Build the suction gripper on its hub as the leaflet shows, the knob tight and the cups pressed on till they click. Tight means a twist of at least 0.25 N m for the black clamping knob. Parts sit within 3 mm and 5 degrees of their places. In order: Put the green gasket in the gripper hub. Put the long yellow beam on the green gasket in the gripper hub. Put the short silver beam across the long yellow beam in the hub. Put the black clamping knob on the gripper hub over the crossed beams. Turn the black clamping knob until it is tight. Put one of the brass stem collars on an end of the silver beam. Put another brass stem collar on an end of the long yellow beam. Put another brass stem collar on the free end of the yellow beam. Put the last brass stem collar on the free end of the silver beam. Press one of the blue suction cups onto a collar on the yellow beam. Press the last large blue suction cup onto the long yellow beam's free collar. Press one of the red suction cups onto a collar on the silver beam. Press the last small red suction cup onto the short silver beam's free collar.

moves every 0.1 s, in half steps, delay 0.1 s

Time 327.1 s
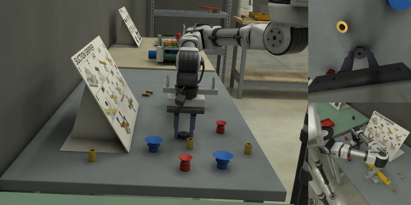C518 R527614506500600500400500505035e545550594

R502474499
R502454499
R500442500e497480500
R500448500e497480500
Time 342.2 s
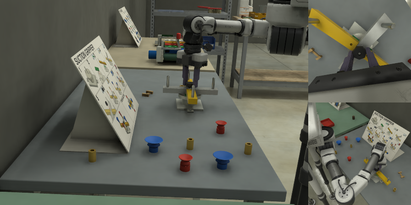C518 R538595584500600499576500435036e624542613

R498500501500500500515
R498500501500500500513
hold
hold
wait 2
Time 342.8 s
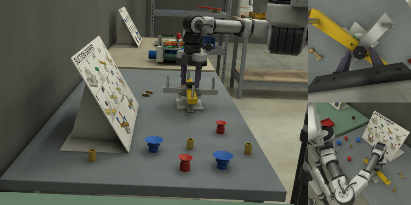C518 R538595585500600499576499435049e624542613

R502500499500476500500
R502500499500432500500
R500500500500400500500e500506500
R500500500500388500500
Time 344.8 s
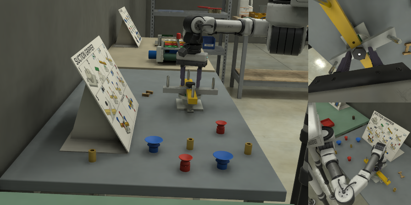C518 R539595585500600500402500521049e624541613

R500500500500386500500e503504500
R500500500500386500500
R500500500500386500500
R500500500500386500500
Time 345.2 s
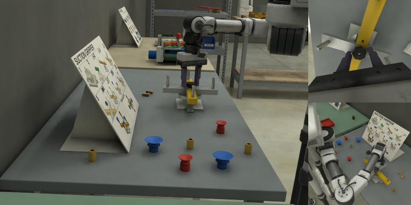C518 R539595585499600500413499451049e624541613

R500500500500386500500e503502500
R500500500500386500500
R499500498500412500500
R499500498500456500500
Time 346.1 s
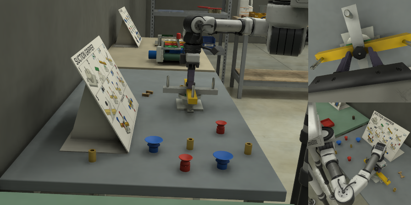C518 R538595585499600499497499400049e624541613

hold
R500500500500500500463
hold
R500500500500524500500
R500500500500568500500
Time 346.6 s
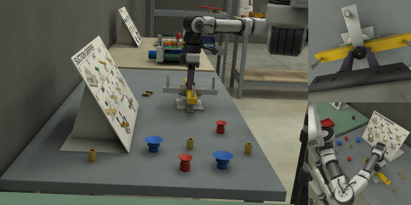C518 R538595585499600499497499400036e624541613

R500500500500602500500e500502500
R502500499500614500500
R502500499500614500500e499508498
R500500497500614500500
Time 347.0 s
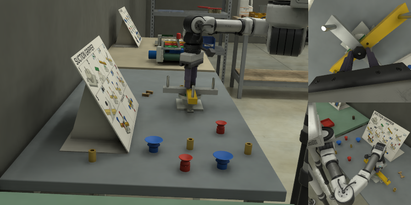C518 R538595585499600500438499421036e624541613

R500500497500614500500
R499500498500614500500
R500498497498614501500
R499498496498614501500
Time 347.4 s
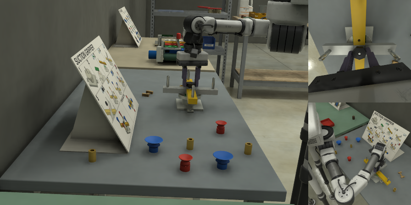C518 R539595585500600501400500492036e624541613

R499498496500614500500
R498498497498614501500
R498498497498614501500
R498498497498614501500
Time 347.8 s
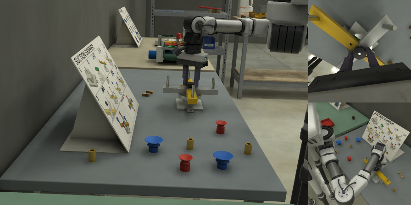C518 R539596585500600501427500568036e625541613

R496498498498612501500e498506501
R496498498498614501500
R496498498498614501500e500508500
R496500498501614502500
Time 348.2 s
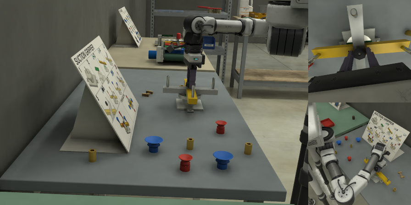C518 R539596585501600500501500600036e624541613

R496500498501614502500
R497498500501614502500
R497498500500614500500e497506500
R497498500500614500500
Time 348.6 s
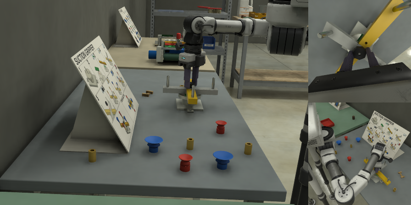C518 R539596584501600500574499567036e624541613

R496500501501614502500
R496500501501614502500
R497500502500614500500
R498500501500614500500
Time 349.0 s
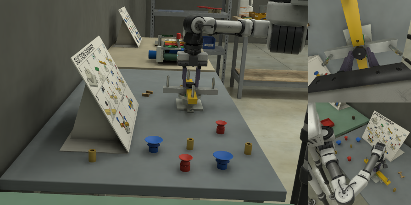C518 R539596584501600500600499491036e624542613

R498500501500590500500
R498500501500546500500
hold
hold
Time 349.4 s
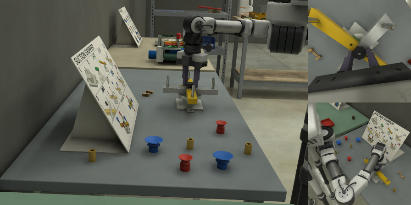C518 R538596584500600499576499435036e624542613

R498500501500500500514
R498500501500500500512
hold
hold
hold
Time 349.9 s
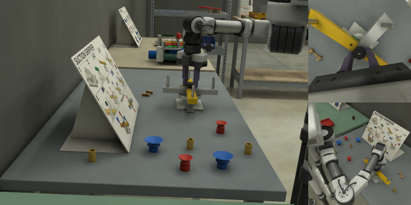C518 R538596585500600500576499435043e624542613

hold
R500500500500492500500
R500500500500454500500
R500500500500412500500
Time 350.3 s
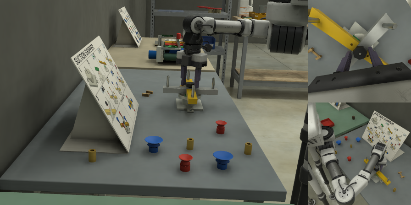C518 R538596585500600499579499439048e624542613

R502500499500390500500
R502498499500386500500
R501498502501386502500e507502499
R501500502501386502500
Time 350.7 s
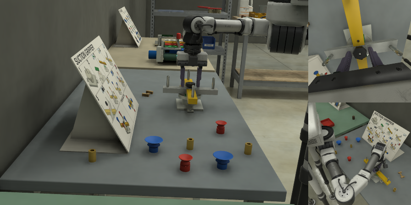C518 R538596584501600500600499503048e624540613

R500500500500386500500
R500500500500386500500
R500502500500386500500
R500500500500386500500
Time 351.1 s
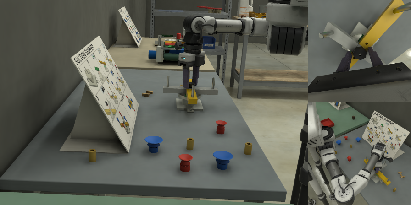C518 R539596585500600500558500582048e624540613

R498500501500386500500e500502500
R498500501500386500500
R500502500500386500500
R500502500500386500500e500500500
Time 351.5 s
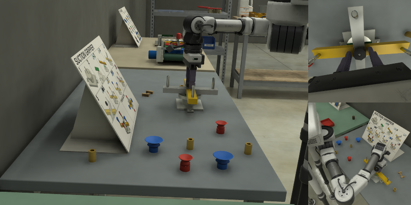C518 R538596585500600500489500599048e624540613

R500500500500386500500
R500498500500386500500
R500498500500386500500
R500500500500386500500e497502500
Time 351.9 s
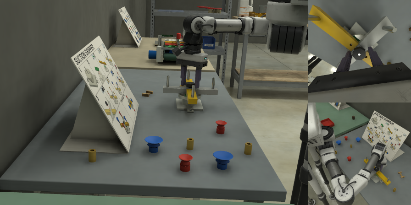C518 R538596585500600500413500550048e624539613

R500500500500386500500
R500500503500386500500
R501500502500386500500
R500500500500386500500
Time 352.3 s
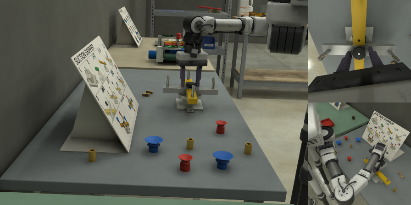C518 R538596585500600500405500470048e624539613

R502500499500386500500e503504500
R500500500500386500500
R500500500500388500500
R500498500500394500500
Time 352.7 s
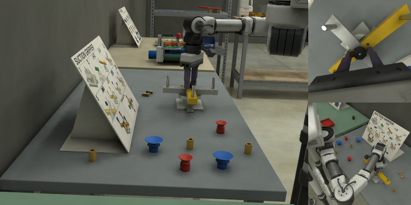C518 R538596585500600500458499409048e625539613

R499500498500432500500
R499500498500474500500
hold
R500500500500500500460
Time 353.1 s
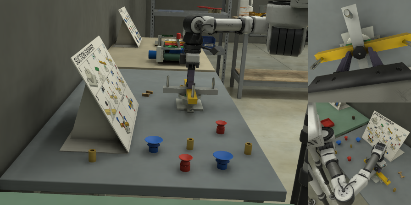C518 R538596585500600499497499400048e624538613

R501500502500500500460
R500500500500500500460
hold
R500500500500500500462
hold
R500500500500508500500
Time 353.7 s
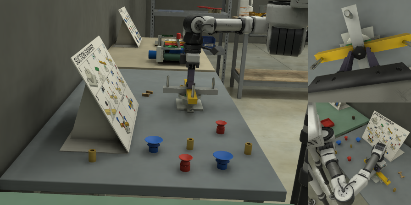C518 R538596585500600499497499400037e624539613

R500500500500546500500
R500500500500588500500e499502498
R500500500500610500500
R500500500500614500500
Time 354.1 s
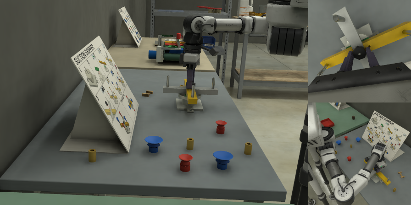C518 R538596585499600499466499406037e625539613

R500500500500614500500
R500500500500614500500e500502500
R500500500500614500500
R497500500500614500500e498506501
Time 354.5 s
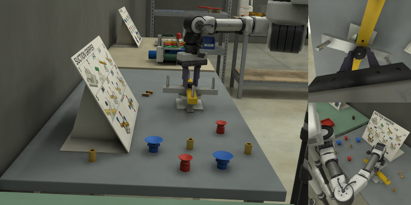C518 R539596585499600500412499452037e625539613

R497500500500614500500
R497500500500614500500
R497500500500614500500
R497500500500614500500e498504501
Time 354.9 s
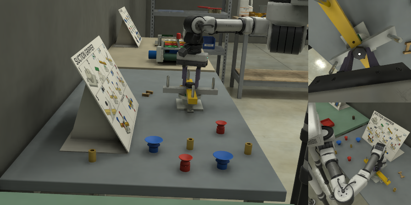C518 R539596585499600501409499542037e625539613

R497500500500614500500
R497500500498614501500
R497500500498614501500e496510498
R497500500498614501500
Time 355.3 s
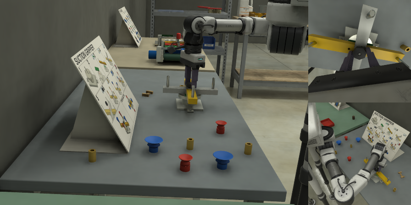C518 R539596585500600501460499592037e625539613

R497500500498614501500
R497500500498614501500
R497500500498616501500
R496500501498616501500
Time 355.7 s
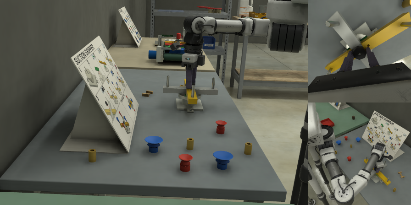C518 R539596584500600501550499587037e625540613

R496500501498614501500
R496500501500614500500
R496500501501614502500e501508502
R498500501501614502500
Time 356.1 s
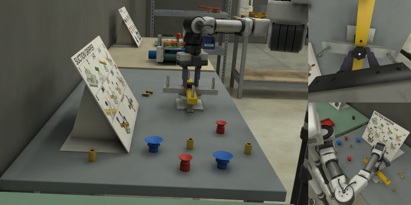C518 R539596584501600500598499522037e624540613

R498500501500614500500
R498500501500606500500
R498500501501568502500e502510499
R498500501501526502500
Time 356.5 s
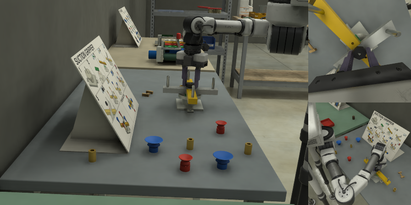C518 R538596585500600500583499445037e624541613

hold
hold
R498500501500500500514
R498500501501500502512
hold
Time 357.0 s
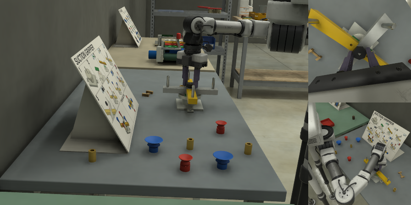C518 R538596585501600499576499435037e624543613

hold
hold
R500500500500500500500
R500500500500492500500
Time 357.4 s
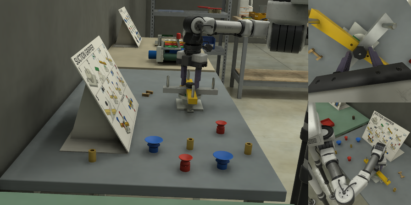C518 R538596585500600500576500435049e624543613

R500502500500454500500
R502502499500412500500
R502500499500392500500
R500500500500388500500
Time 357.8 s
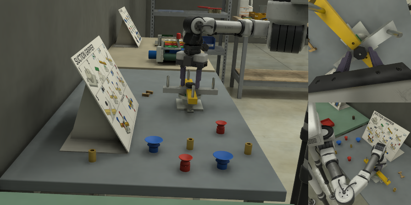C518 R538596585500600500593500463049e624542613

R500500500500386500500e500502500
R500500500500386500500
R500500500500386500500
R501498502500386500500
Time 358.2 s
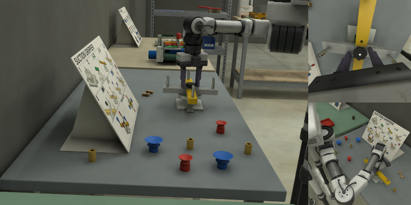C518 R538596585500600500591500542049e624541613

R501500502500386500500
R500500500500386500500e500502500
R498500501500386500500
R498500501500386500500
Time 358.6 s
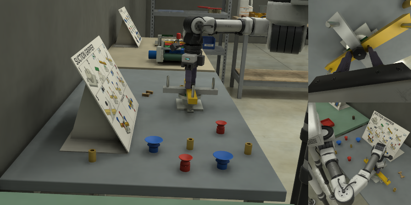C518 R539596585500600500530500595049e624540613

R500500500500386500500
R502500499500386500500
R500500500500386500500e503504500
R500500500500386500500
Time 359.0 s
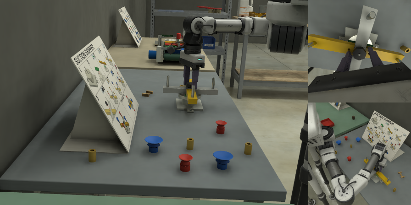C518 R539596585500600500459500591049e624539613

R500498500500386500500
R500498500500386500500
R500500500500386500500
R500502500500386500500e503504500
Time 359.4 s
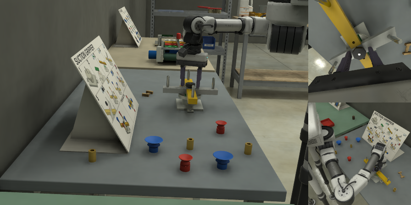C518 R539596585500600500402499521049e624539613

R499500498500386500500
R499500498500386500500
R500500500500386500500
R500500500500386500500
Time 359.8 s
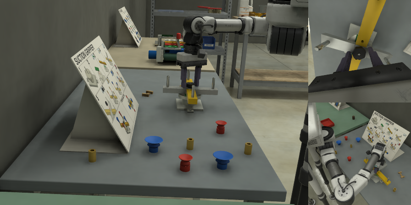C518 R538596585499600500418499442049e624539613

R500500500500386500500
R500500500500394500500
R500500500500432500500
hold
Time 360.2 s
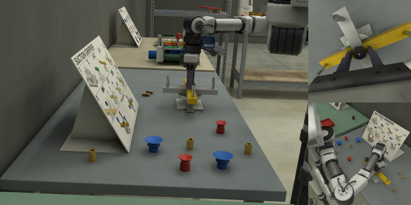C518 R538596585499600500477499403049e625538613

hold
R500500500500500500460
R500500500500500500460
R500500500500500500460
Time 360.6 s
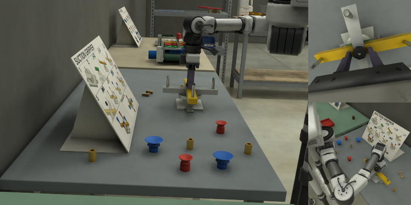C518 R538596585499600499497499400048e625538613

R500500500500500500460
R500500500500500500490
R500500500500500500490
R500500500500508500490
R500500500500544500500
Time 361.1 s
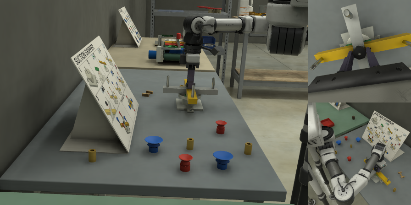C518 R538596585499600499497499400037e625538613

R500500500500584500500
R500500500500606500500
R500500500500610500500
R499500498500610500500
